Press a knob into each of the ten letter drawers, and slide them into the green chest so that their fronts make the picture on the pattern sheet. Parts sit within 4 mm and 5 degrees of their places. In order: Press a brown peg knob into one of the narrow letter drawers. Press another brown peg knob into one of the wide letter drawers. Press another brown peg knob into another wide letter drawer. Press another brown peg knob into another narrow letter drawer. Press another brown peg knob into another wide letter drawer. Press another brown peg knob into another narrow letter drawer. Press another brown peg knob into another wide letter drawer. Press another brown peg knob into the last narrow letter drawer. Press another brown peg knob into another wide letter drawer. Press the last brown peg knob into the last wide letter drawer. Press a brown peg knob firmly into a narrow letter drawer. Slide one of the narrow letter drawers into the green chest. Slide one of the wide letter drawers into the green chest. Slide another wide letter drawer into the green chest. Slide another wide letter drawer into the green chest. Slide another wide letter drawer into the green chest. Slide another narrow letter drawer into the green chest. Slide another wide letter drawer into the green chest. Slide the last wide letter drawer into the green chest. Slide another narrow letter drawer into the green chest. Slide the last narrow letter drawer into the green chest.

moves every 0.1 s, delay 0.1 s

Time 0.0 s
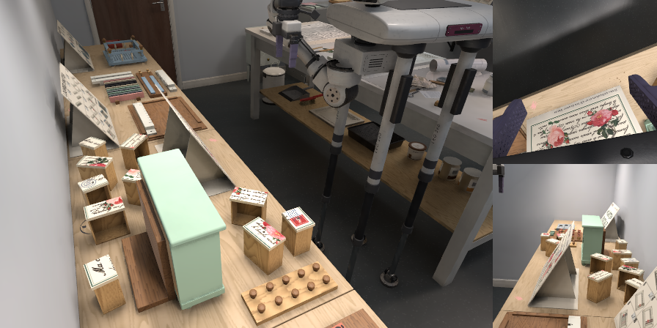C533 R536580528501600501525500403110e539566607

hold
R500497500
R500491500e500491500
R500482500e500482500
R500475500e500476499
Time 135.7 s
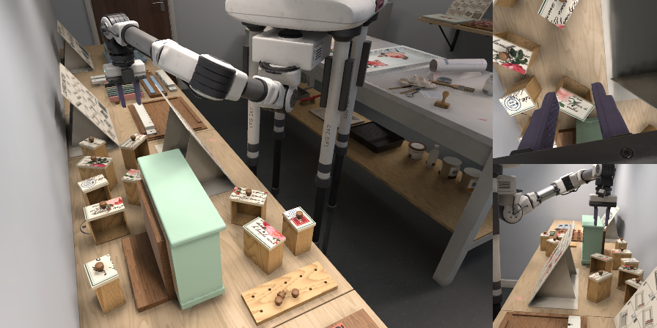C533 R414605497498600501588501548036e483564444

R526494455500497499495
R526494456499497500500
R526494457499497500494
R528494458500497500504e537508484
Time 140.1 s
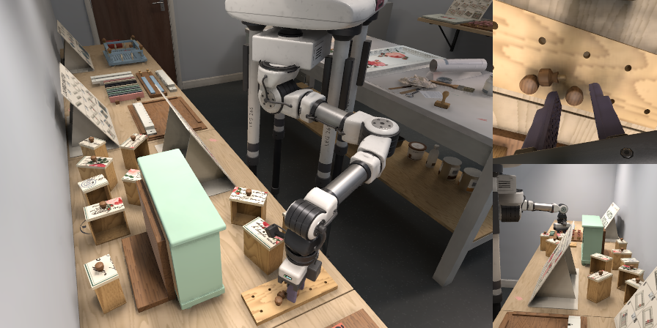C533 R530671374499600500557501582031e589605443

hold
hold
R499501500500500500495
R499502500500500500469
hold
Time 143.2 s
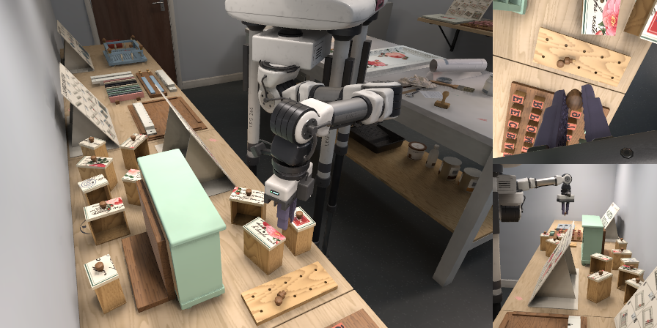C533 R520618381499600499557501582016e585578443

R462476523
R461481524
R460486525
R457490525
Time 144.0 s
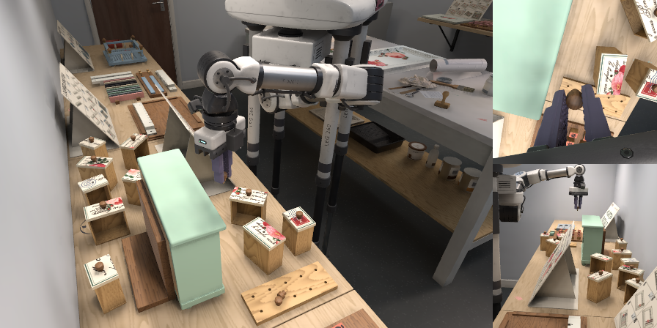C533 R487605401499600500557501582016e569567437

R455495527
R457496527
R457499526
R457502526e465502489
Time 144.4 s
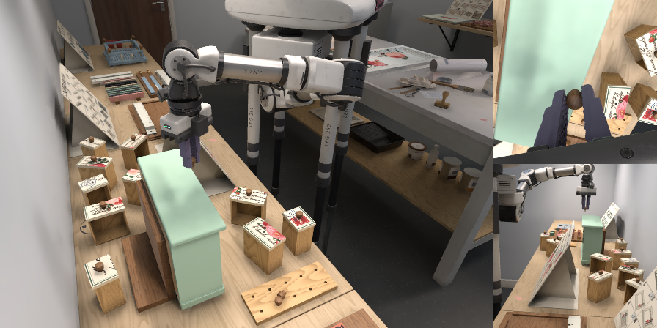C533 R469603412499600500557501582016e557563433

R455503526e461509487
R454503525
R454502524
R456502525
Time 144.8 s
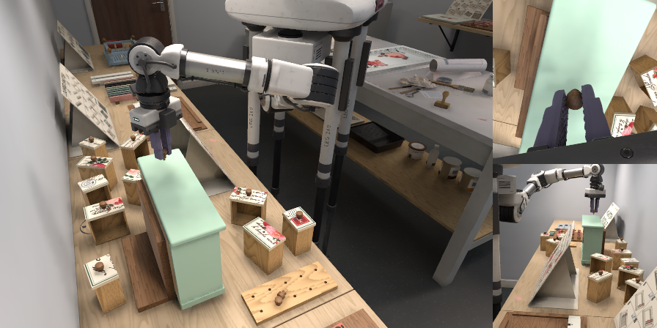C533 R450604423499600500557501582016e541564429

R455502525
R454503525
R453503525
R454503524
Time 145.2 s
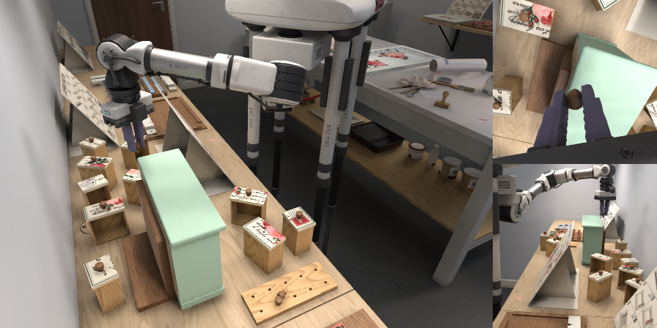C533 R432605433499600500557501582016e523562430

R455504524
R456506524
R455506525
R455505524
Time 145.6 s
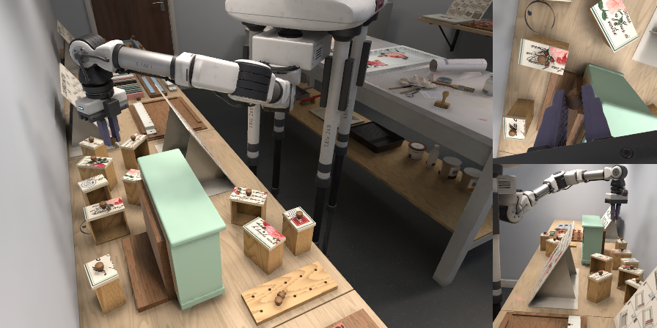C533 R413607444499600500557501582016e504563433

R456507525
R458511524
R462520521
R466529518
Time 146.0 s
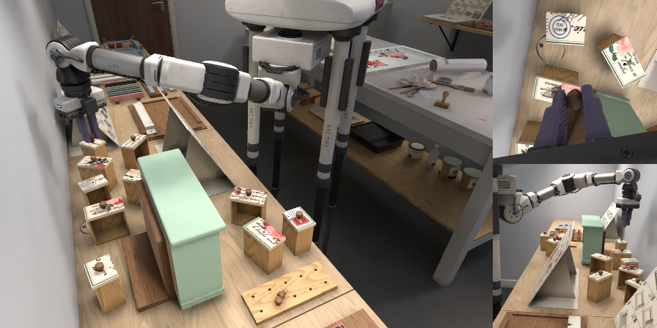C533 R395611454499600500557501582016e486566440

R475538513
R484542510
R492541505
R496538502
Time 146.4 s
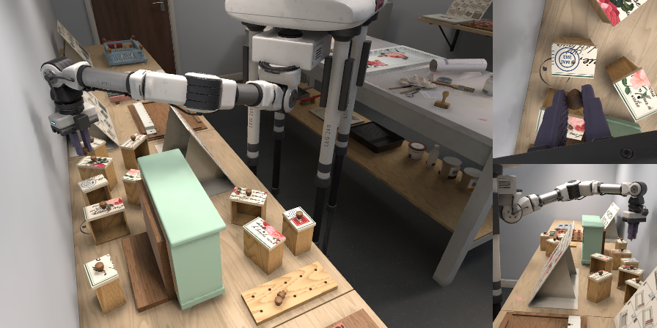C533 R386626459499600500557501582016e476573444

R498532500
R499526499
R500521499
R501517499
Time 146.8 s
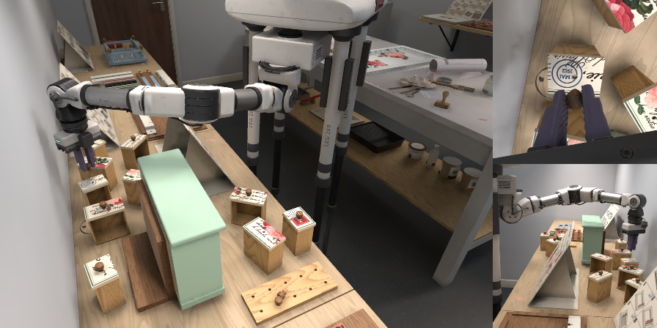C533 R385639459499600500557501582016e474579443

R501513500
R501508500
R500503500
hold
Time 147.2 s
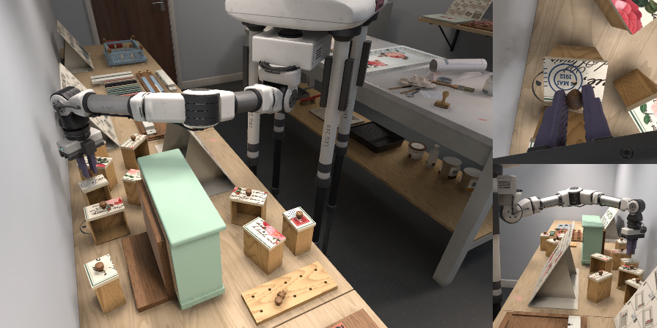C533 R386644459499600500557501582016e474582442

hold
R500502500
R499505500
R499509500
R500510501
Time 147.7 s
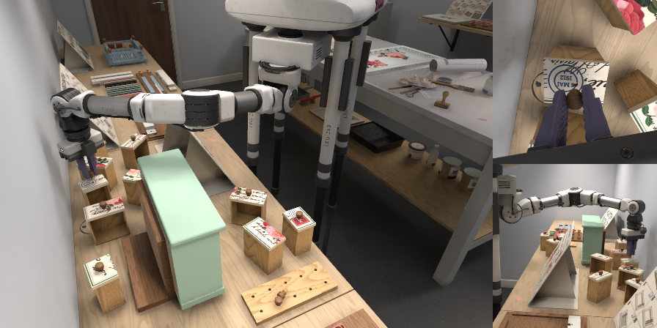C533 R385645459498600500557501582016e474583442

R500508501
R500505500
hold
hold
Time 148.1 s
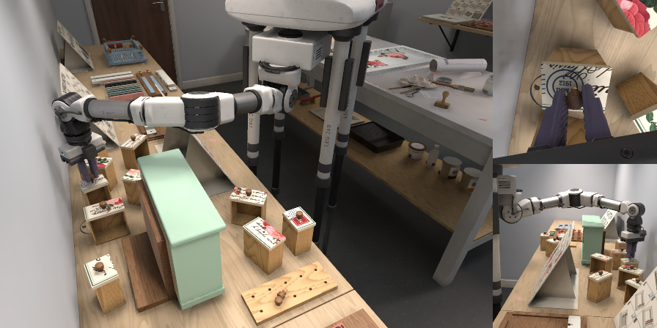C533 R385648459499600500557501582016e474584442

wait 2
R500500501
R500501501
R500502500
R500502500
R500502500
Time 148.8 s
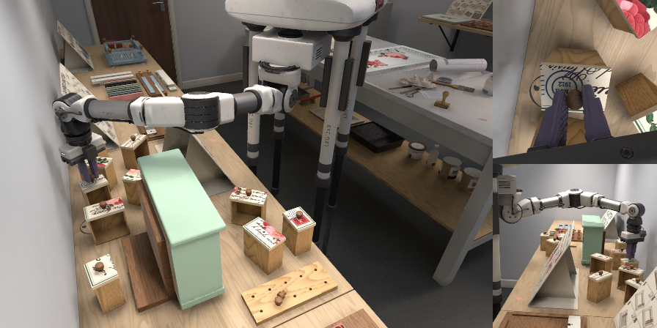C533 R385648459498600500557501582016e474584442

R500503500
R501503500
hold
hold
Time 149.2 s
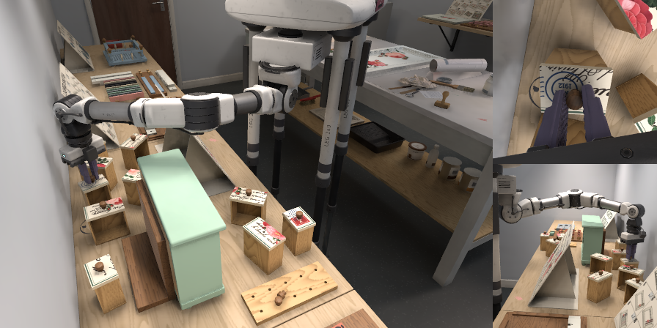C533 R385649459499600500557501582016e474585441

hold
R499501500
R499503500
R499504501
hold
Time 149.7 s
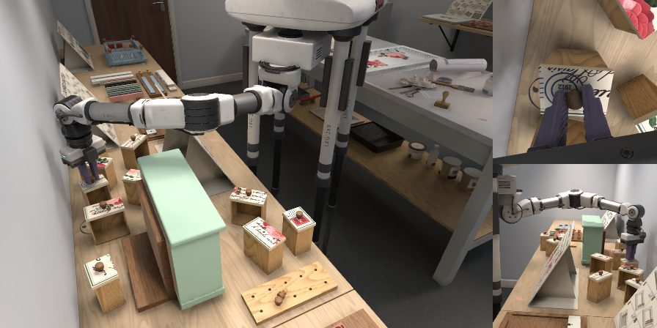C533 R385650459499600500557501582016e474585441

R500504501
R500505500
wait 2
R500502501
R501499501501500500520
hold
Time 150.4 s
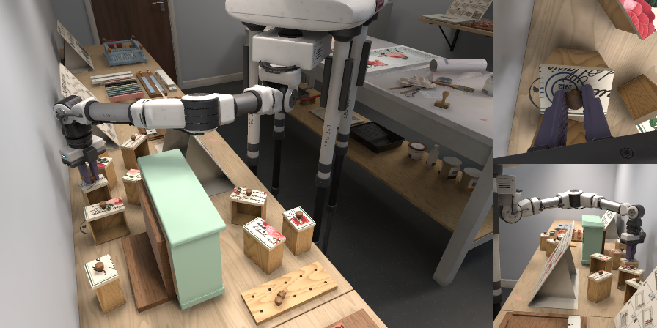C533 R385650459498600500557501582016e474585442

hold
hold
R500499500
hold
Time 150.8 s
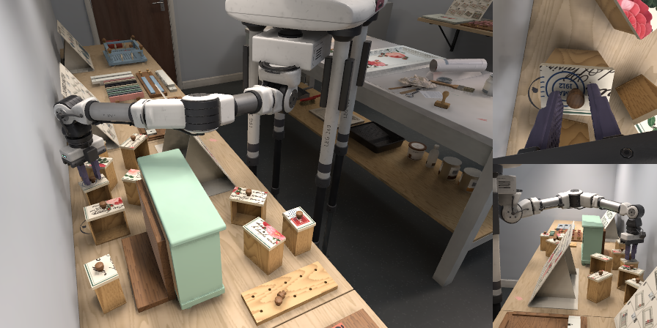C533 R385650460498600500557501582034e474585441

hold
hold
R500496500
R499491500
R499483500
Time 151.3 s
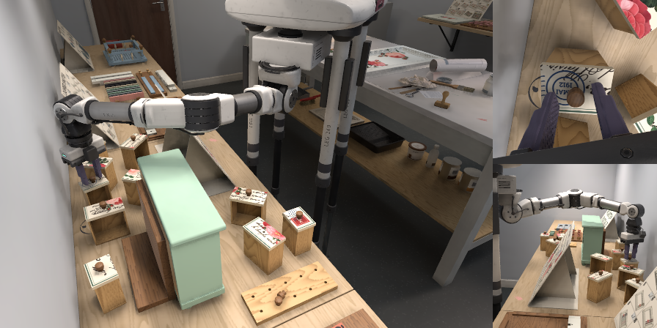C533 R385648460498600500557501582036e474585441

R498475501
R499464500
R500456499
R503450497
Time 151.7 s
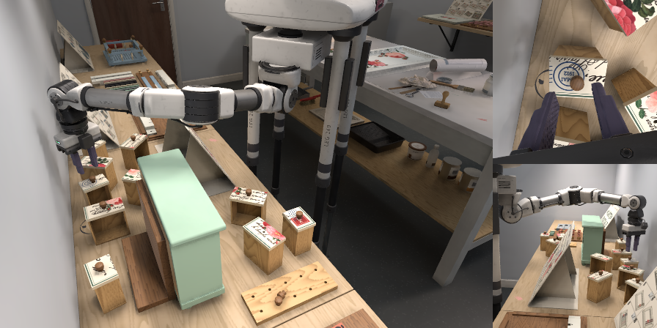C533 R385637460498600500557501582036e474580443

R506448495500501499500
R514451492500504499500
R522456488500506500503
R532467481500509500500
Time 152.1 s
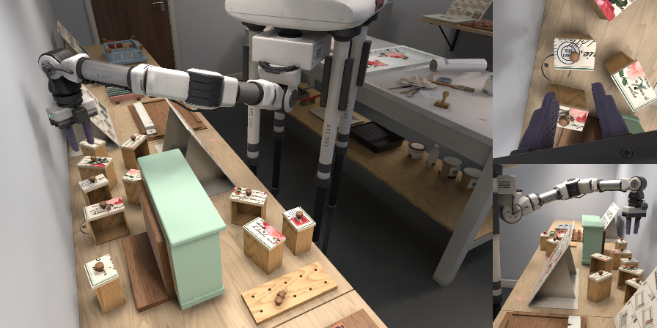C533 R389616457499600500560500580036e477571444

R538477476500511500500
R542488473500512499500
R544493472500513499497
R546498472500513499500
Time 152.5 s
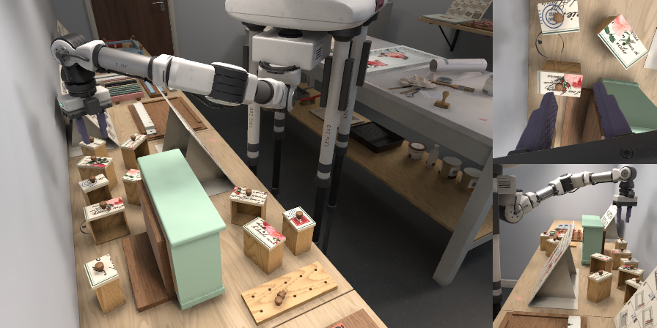C533 R404608447498600500571501570039e491566437

R546500471500513500500
R546498472500512500500
R545496473500512499500
R544495474500513499500
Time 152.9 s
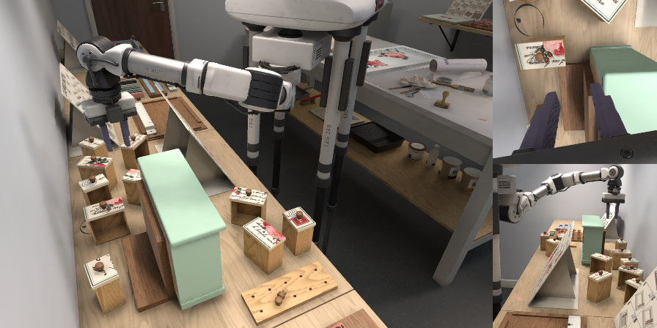C533 R423607435498600500583501556034e510566430

R544496474500513499500
R545497473500513500503
R546497472500513500500
R546497471500512499500
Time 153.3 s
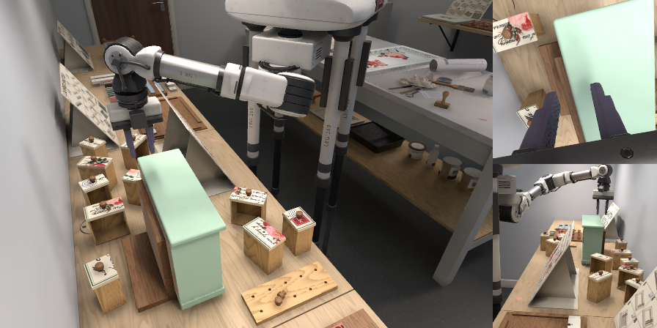C533 R442605424498600500592502539034e528568427

R545498470500512499500
R544499472501513499503
R545499473500513500495
R545500472500513500500e537499509
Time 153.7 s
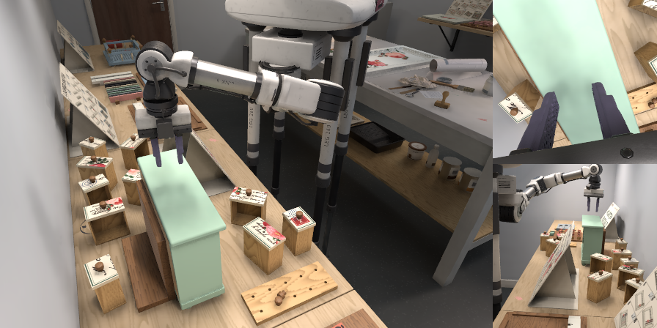C533 R458604414499600501597501524037e544572427

R546501471500513499494e536493513
R544504469500513499500
R542508469500513500500e528507508
R542513470500513500500e528501511
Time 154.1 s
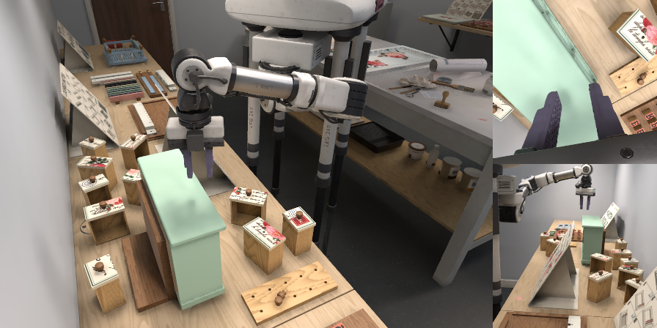C533 R479605400499600501600501503031e559572430

R542515471500514500500
R541516472500514500500
R539519471500514500500
R537522471499513499500
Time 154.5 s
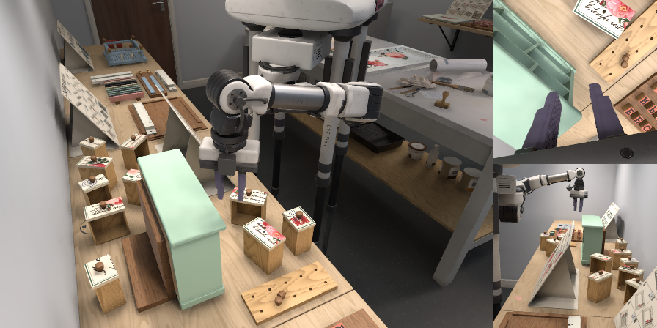C533 R496611388499600502599502484031e569575434

R536524472499513499500
R534529474499512500500
R533535475500511500500
R529539480500509500500
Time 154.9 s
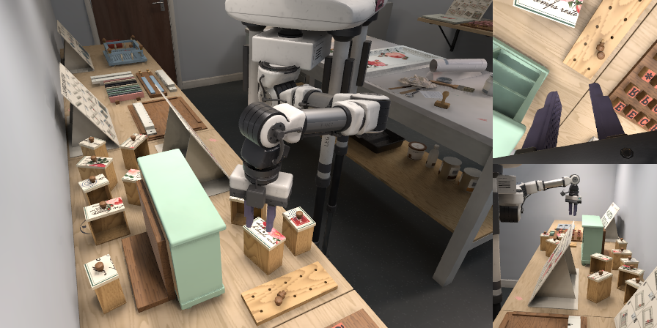C533 R510622377499600501594501466031e576583435

R524543485500508500500
R518548489499506500500
R514553491499504499500
R506552495
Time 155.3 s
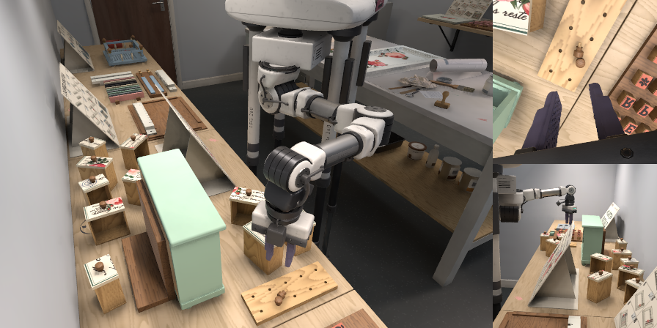C533 R520641371499600501590501457031e580593436

R501548497500501500500
R498540499
R498534499
R498527499
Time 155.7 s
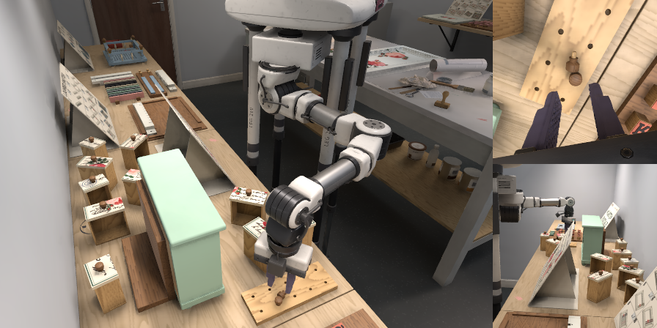C533 R520660369500600502589501455031e581602436

R499522500
R500514500
R501507501
hold
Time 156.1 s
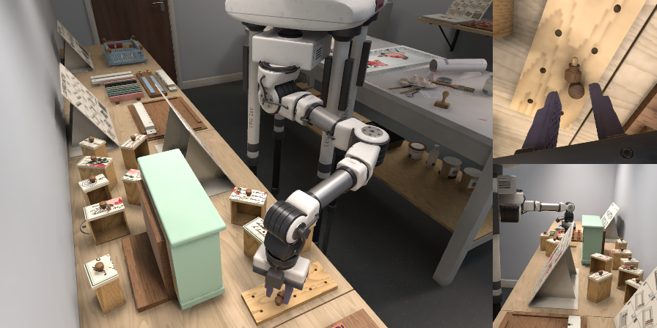C533 R520668369500600501589501455031e581607436

hold
hold
R500504499
R500507498
R500509499
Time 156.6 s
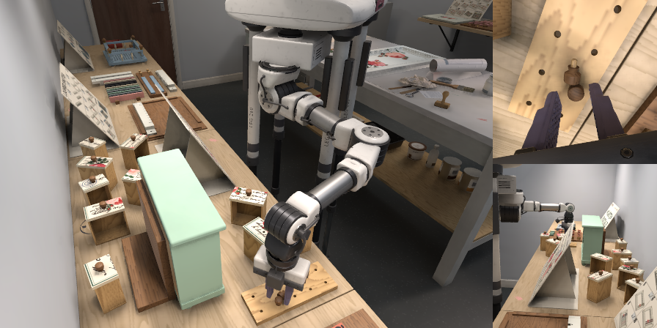C533 R520669369500600501589501455031e581607436

R501508500
R501506500
R501504500
R500502500
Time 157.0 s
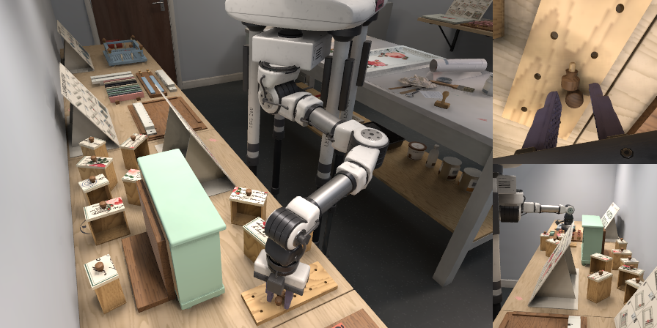C533 R520672369500600501589501455031e581609436

hold
hold
R500499500500500500495
R500498501500500500469
hold
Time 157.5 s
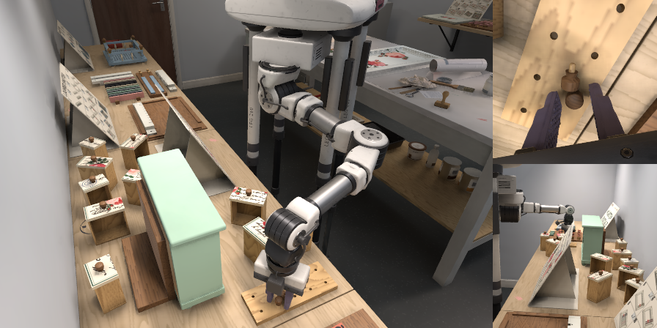C533 R520672369500600501589501455031e581609436

hold
hold
hold
hold
